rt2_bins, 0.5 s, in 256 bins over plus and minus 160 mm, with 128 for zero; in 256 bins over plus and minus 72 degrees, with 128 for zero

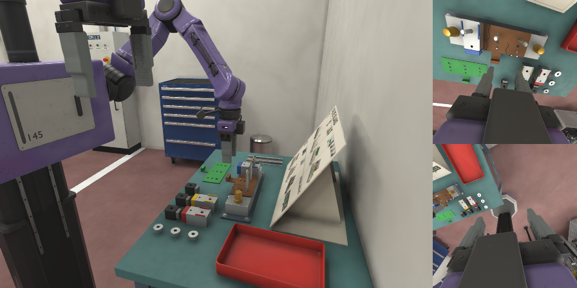R 478 -105 424, 0 0 -100, 0 -100 0, 94. L 449 319 144, 0 -1 -100, 18 -98 1, 48. Base. Camera 773 -366 468, -44 82 -35, 88 47 -2

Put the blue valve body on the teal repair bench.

0 128 128 128 128 128 128 0 146 187 125 128 128 128 126 128 128 128
